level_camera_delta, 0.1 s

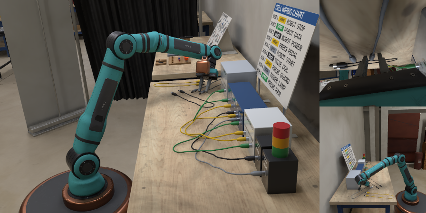R 184 590 1676, -32 70 -63, 89 0 -45, 29. Base. Camera 608, -3 37 93, 100 8 0

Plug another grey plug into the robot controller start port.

R501500500501501500475
